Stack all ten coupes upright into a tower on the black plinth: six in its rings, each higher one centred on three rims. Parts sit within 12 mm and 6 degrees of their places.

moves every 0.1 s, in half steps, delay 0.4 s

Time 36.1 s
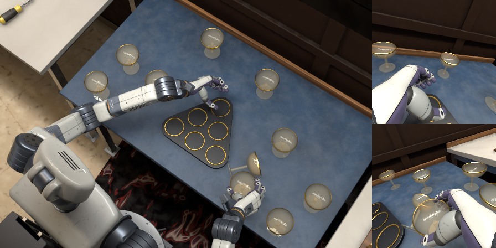C568 R530926367482567572597500524079t514501625i521598625m504593625r488589622l472591608e494908247 L512923450566566465453500412074t515498625i521408626m504408625r488408622l472406607e391920430

R494412533e572448530 L514464559500496500500r500499500
R489430554500496500500e580450549 L507464563500496500500
R485456566e562496571 L499470562500494500500
R482476579e537558606 L493472566500494500500
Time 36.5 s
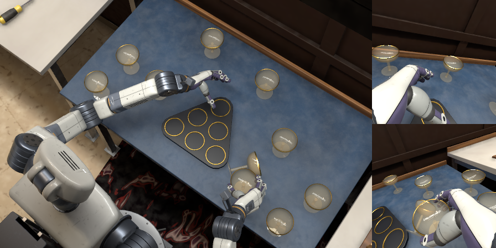C568 R530914368481567572597500525079t515501625i521597625m504593625r488589622l472591609e500902248 L513920456567566466455500411096t515512623i521396625m504394625r487393621l472397603e393917433

R475488598500498500500e523590638 L488472574500494500500
R471498613500496500500e518578651 L482472583500494500500
R470504618499496498500 L477476586500494497500
R470510618500496500500 L473478587500494497500
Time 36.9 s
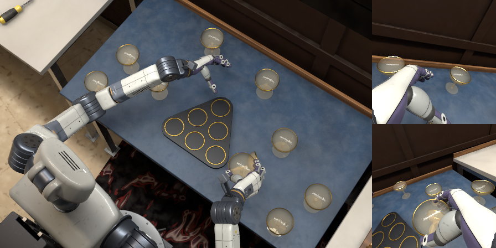C568 R528904378480567571596500527079t515501625i521597625m504592625r488589622l472591609e511897256 L514914468568566468457500410096t515513623i521396625m504394625r487393622l472396602e396912436

R471516615500496500500t500512501 L471482584500494497500
R472520614502496499500 L469486585499492496500
R475524615502496499500 L465496583498492497500
R477528614 L461506581497492495500
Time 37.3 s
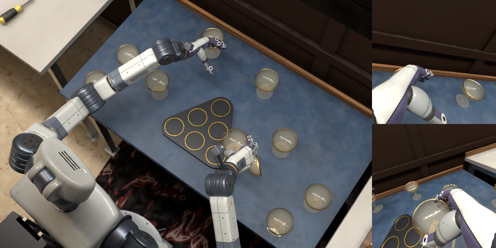C568 R522904400479568570596500529079t515501625i521597625m504592625r488589622l472591609e515912284 L510909484569565470461500408096t515513623i521396625m504394625r487393622l472396602e396905441

R480532614501498502500e476506595 L461514574498494494500
R484534606503498500500 L464524564499494496500
R490536590502498499500 L474524550499496496500
R494536568502498499500 L484522536500496497500
